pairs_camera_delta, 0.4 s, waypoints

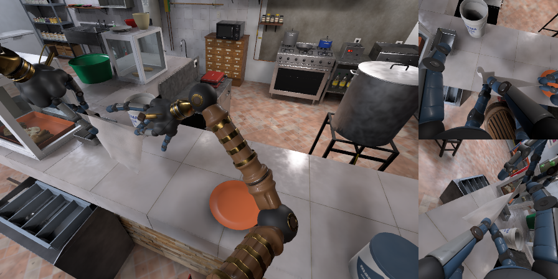R -249 -33 664, -82 30 49, 9 -77 63, 0, tips 0 -4 181, 116 0 177, 0 11 181, -123 0 175. L -449 -113 648, 14 31 94, 78 -62 9, 0, tips 0 9 183, 115 0 177, -4 -5 182, -116 0 177. Camera 771, -1 -76 -65

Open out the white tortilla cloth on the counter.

R: position x=+10 y=-33 z=+27 rotation rx=+6.3 ry=+1.9 rz=-15.5 thumb thumb_x=+0 thumb_y=+18 thumb_z=-9 index index_x=+0 index_y=+0 index_z=+0 middle middle_x=+0 middle_y=-24 middle_z=-15 ring ring_x=-6 ring_y=+0 ring_z=-5 | L: position x=-6 y=+13 z=+12 rotation rx=-1.5 ry=+4.3 rz=-5.1 grip=+1 thumb thumb_x=+0 thumb_y=-20 thumb_z=-11 middle middle_x=+4 middle_y=+23 middle_z=-13
